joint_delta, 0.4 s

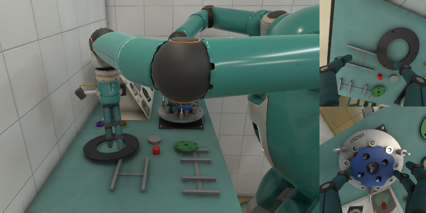R joints 90 71 -81 123 92 -76 0, 377 -189 75, -5 4 -100, 31 95 2, 103, tips 0 -53 146, 12 79 140, -12 55 146. L joints 94 50 -71 85 -89 90 -14, 538 149 120, 0 0 -100, 37 -93 0, 120, tips 0 58 145, 12 -55 147, -12 -104 128. Torso joints 462. Base. Camera 325 733 452, 13 -91 -39, -99 -14 0

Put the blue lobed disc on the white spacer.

R495498498501493504502485t500514500i500500500m500480500 L500500500500500500500499i500500500m500499499 B500500500
